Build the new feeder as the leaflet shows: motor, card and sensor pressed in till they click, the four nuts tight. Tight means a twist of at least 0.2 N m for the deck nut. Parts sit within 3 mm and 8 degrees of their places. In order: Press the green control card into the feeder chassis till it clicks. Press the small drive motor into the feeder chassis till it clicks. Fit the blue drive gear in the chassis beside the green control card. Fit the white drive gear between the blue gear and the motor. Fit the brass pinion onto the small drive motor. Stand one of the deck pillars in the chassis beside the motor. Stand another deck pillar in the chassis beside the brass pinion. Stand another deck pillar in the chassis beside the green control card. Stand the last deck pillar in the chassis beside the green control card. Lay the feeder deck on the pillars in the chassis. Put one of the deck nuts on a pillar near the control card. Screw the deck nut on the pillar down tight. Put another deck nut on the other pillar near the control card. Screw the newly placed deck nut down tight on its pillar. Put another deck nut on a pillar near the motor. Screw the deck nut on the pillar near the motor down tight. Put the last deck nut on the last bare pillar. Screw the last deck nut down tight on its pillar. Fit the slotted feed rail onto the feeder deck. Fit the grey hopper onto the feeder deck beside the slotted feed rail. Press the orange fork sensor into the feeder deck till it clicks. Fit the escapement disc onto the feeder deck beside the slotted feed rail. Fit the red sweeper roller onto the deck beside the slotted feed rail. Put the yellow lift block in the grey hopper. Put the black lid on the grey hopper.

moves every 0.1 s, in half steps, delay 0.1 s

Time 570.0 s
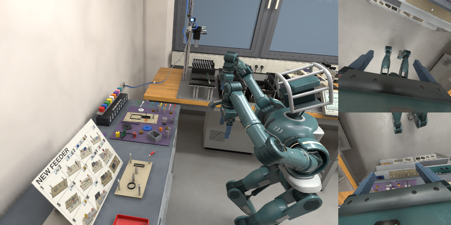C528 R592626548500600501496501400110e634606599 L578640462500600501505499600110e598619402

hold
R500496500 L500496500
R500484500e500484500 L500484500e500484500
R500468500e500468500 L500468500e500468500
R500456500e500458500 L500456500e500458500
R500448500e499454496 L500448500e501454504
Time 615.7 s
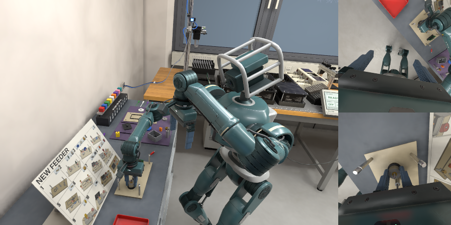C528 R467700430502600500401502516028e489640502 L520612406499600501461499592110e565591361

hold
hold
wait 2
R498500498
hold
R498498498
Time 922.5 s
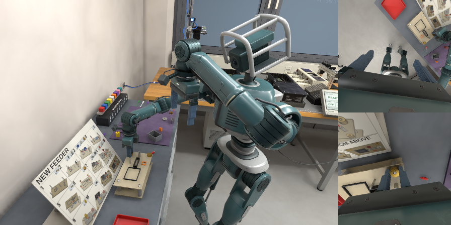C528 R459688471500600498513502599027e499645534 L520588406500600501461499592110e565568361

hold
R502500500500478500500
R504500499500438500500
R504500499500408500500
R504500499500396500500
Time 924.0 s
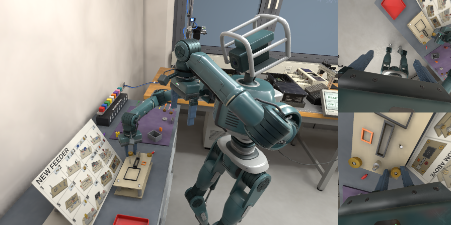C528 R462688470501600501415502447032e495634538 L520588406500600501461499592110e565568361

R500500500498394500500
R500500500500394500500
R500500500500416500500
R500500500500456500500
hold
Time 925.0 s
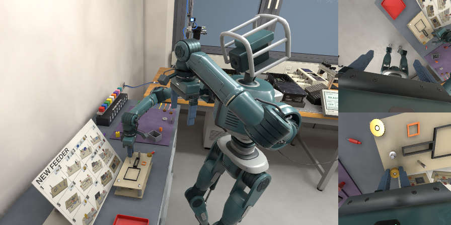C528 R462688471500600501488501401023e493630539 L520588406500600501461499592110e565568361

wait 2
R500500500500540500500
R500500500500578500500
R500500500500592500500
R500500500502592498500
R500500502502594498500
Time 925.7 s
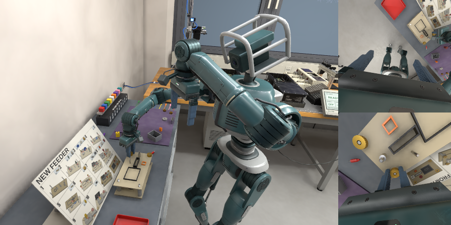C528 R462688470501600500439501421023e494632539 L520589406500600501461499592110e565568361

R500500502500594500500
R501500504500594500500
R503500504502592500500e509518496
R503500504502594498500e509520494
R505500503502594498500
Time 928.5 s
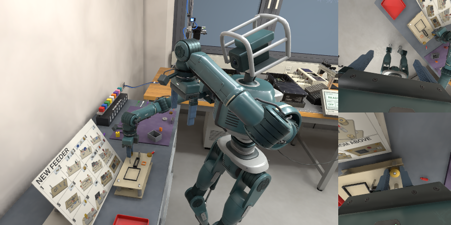C528 R459688471498600498513502599033e500645535 L520588406500600501461499592110e565568361

hold
R502500500500488498500
R504500499501450496500
R506500499502414498500
R504500499500398500500
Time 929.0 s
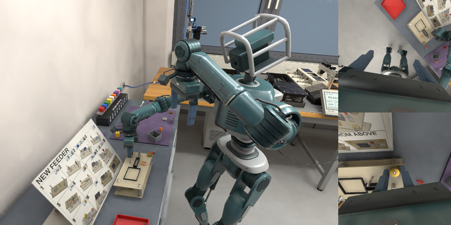C528 R459688471501600498489502599032e499644535 L520588406500600501461499592110e565568361

R500498500498394500500
R498500500498396500500
R500500500498394500500
R500500500500394500500
R500500500500394500500
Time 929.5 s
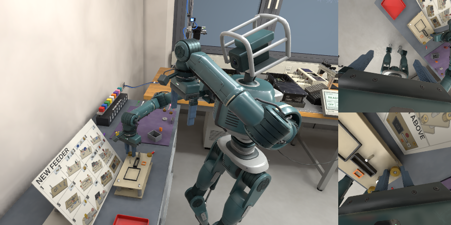C528 R461688470502600499411502546032e496638537 L520588406500600501461499592110e565568361

R500500500500396500500
R498500500498396500500
R498500500498394500500e496492503
R500500500500394500500
R500500498500394500500
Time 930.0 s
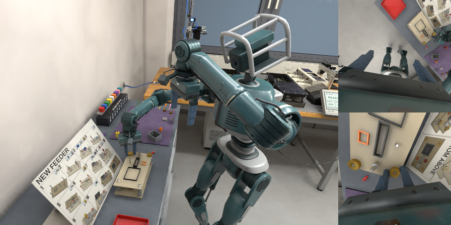C528 R461688470502600500413502452032e495634538 L520589406500600501461499592110e565568361

R498498500500396500500
R500500500498396500500
R500500500498404500500
R500500500500442500500
hold
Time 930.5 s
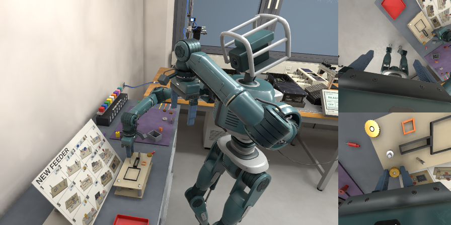C528 R461688471501600501485501401032e493631539 L520588406500600501461499592110e565568361

R500500500500498500500
R500500500500500500486
hold
hold
hold
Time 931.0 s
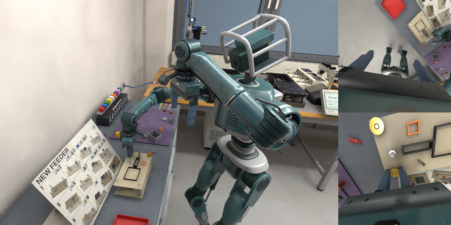C528 R461688471501600501488501401023e493630538 L520588406500600501461499592110e565568361

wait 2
R500500500500530500500
R500500500500558500500
R500500500500570500500
R500500500500484500500
hold
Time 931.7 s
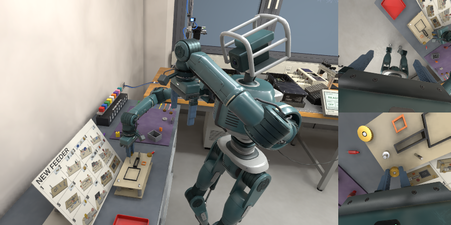C528 R461688471501600501456501410024e493631538 L520588406500600501461499592110e565568361

hold
hold
hold
R500500500500500500490
hold
hold
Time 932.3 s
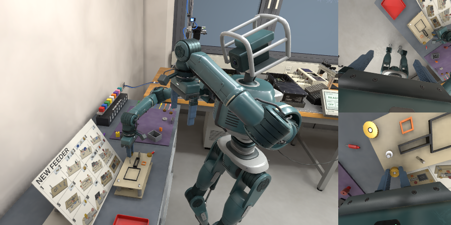C528 R461688471501600501475501403023e493630538 L520588406500600501461499592110e565568361

hold
R500500500500502500500
R500500500500508500500
R500500500500516500500
R500500500500520500500
R500500500500520500500
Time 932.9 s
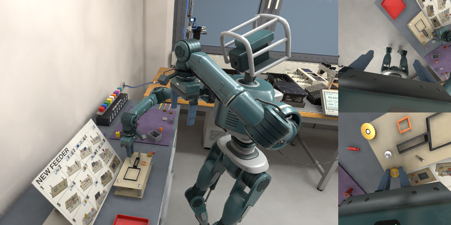C528 R461688471501600501468501405023e493631538 L520588406500600501461499592110e565568361

R500500500500514500500
R500500500500510500500
R500500500500500500500
hold
hold
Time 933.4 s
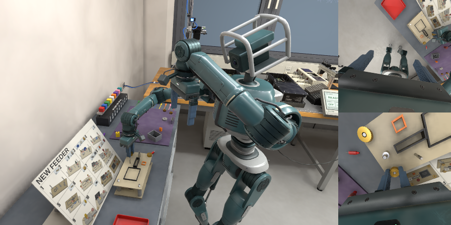C528 R461688471501600501462501408023e493631538 L520588406500600501461499592110e565568361

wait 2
R500500500500502500500
R500500500500506500500
R500500500500510500500
R500500500500510500500
R500500500500508500500
hold
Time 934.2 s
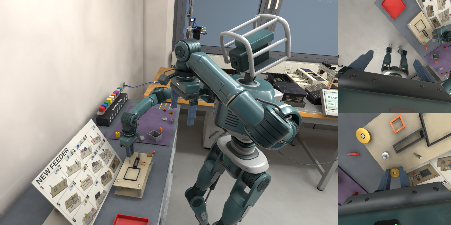C528 R461688471501600501458501409023e493631538 L520588406500600501461499592110e565568361

hold
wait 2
R500500500500502500514
R500500500500502500512
hold
hold
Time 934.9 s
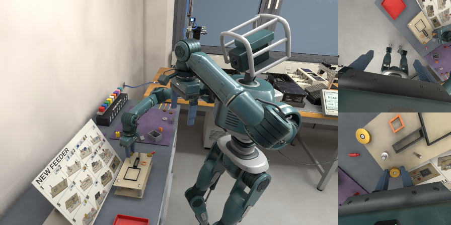C528 R461688471501600501457501410035e493631538 L520588406500600501461499592110e565568361

R500494500
R500484500
R502468508500504500500
R507456523500508500500
R513462546500516500500
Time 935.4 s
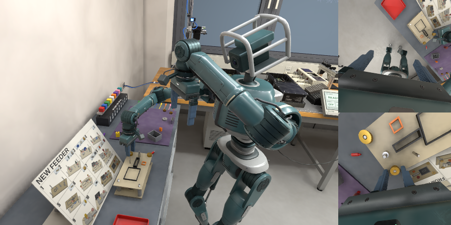C528 R461684471501600501455501411035e493630539 L520588406500600501461499592110e565568361

R520482573500526500500
R524498593500532500500
R528500601500534498500
R527500597500534498500
R525500595502534500500
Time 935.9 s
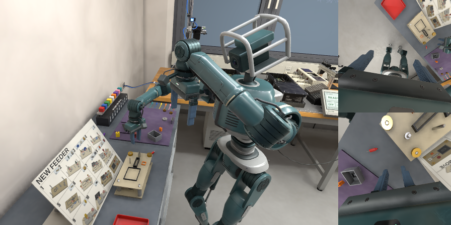C528 R467679491501600500435501424035e500625559 L520588406500600501461499592110e565568361

R525500599502536500500
R525502599500534498500
R525502597500532498500
R525502597502534500500
R527502595502534500500
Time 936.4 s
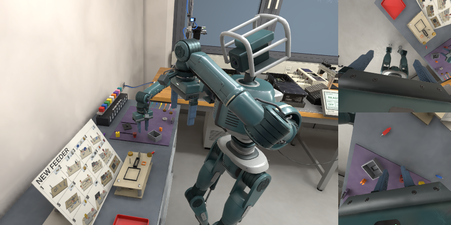C528 R474679517502600500415501448035e515615579 L520588406500600501461499592110e565568361

R527502597500532498500
R527502597500530498500
R527504597500530500500
R527504595500528500500
R527506597502528500500
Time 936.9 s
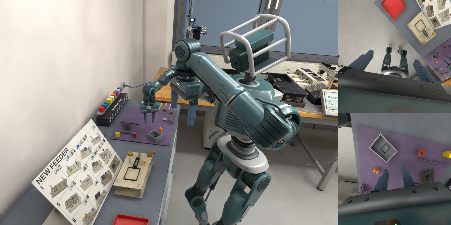C528 R481680543502600500403502476035e533598590 L520588406500600501461499592110e565568361

R527506599502530500500
R529506596500528500500e548458507
R529506594500526500500e544468504
R529506594500526500500
R529508594502526500500
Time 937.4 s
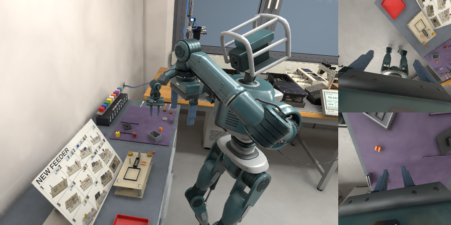C528 R488682569502600499400502502035e546585593 L520588406500600501460499592110e565568361

R529508596502526500500
R531508596500526500500
R529508596500526500500
R529508596500526500500
R529510594500524500500
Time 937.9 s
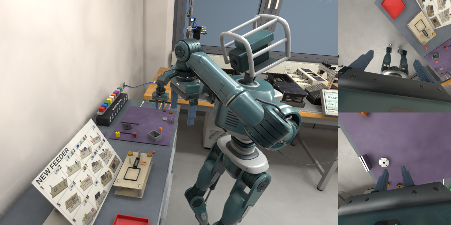C528 R496684595502600499404502527035e553580592 L520588406500600501461499592110e565568361

R528508590502524500500
R524508583502522500500
R522512569500518500500e503522507
R516520552500514500500
R510526533502510500500
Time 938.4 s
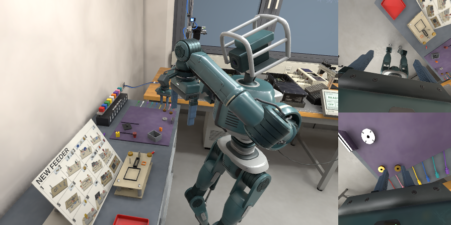C528 R503686618502600499411502546035e555583594 L520588406500600501461499592110e565568361

R505526517
R501520506
R500512502500500500500
R500508500
hold
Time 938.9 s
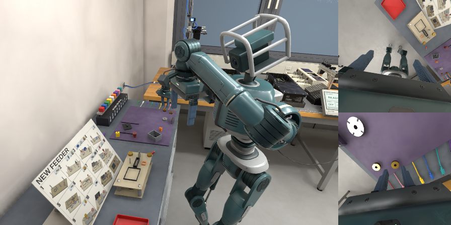C528 R504692623502600499413502550035e552587594 L520588406500600501461499592110e565568361

hold
R500500500
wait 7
R500504500500500500503
R500508500
R498516498500500500496
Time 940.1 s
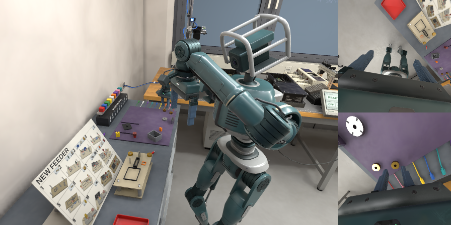C528 R504693622502600499413502550037e552588594 L520588406500600501461499592110e565568361

R496520499
R496524499
R498526500
R500522500
R500518500
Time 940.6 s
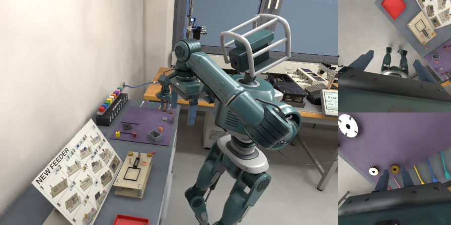C528 R504698622502600499413502550033e549591594 L520588406500600501461499592110e565568361

R500514502
R500510500
hold
R500502500
hold
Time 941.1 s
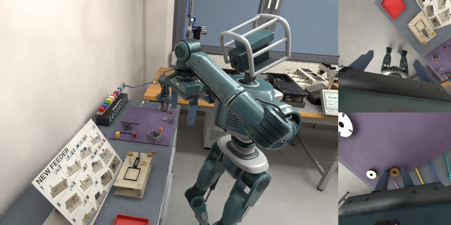C528 R504702622502600499413502550033e547593594 L520588406500600501461499592110e565568361

R500502500
R500502500500500500467
hold
hold
hold
hold
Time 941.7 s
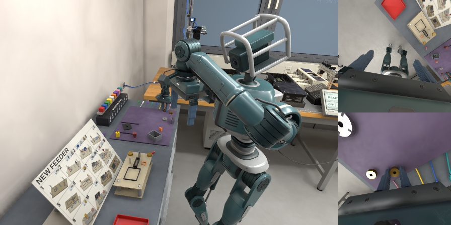C528 R504702622502600499413502550024e546593594 L520588406500600501461499592110e565568361

hold
R500488502
R500474500
R499454496
R498440488500496500500
R491442463500486500500
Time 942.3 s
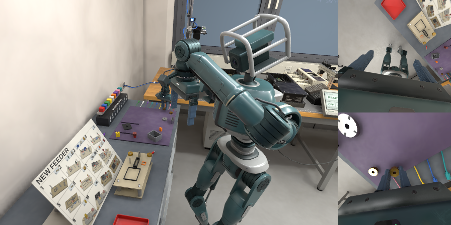C528 R504697622502600499413502550024e549590594 L520588406500600501461499592110e565568361

R481454434500476500500e524470495
R477468413498470500500e515476495
R475480405498466500500e504482497
R477486405500466498500e495488497
R475486403500466500500
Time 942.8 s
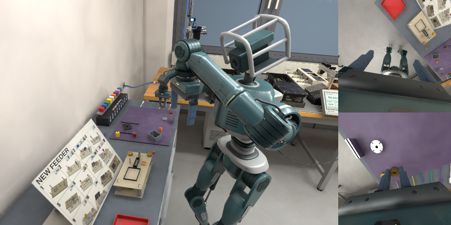C528 R499685605502600500404502530024e554581593 L520588406500600501461499592110e565568361

R475484403498466500500
R475482405498466500500
R477486405498466500500
R477486405500466500500
R475484405500466500500
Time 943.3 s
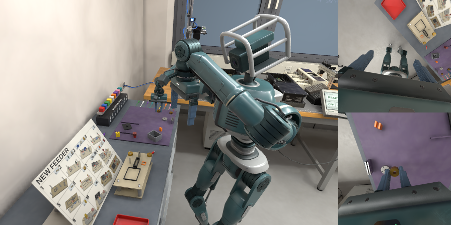C528 R493681579502600500400502498024e551581593 L520588406500600501461499592110e565568361

R475484405498466498500
R479486404498466498500
R482488406500466500500
R482490406500466500500
R483492403498466500500
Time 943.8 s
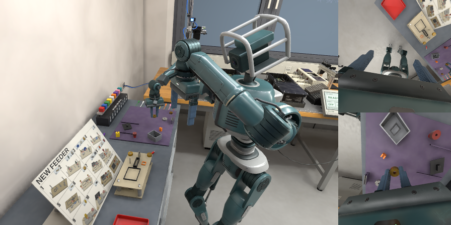C528 R487677553502600500406502466024e541589592 L520588406500600501461499592110e565568361

R485492403498466500500
R485490403500466500500
R489490402500466500500
R491492404498466502500
R495496401498466502500e436562451
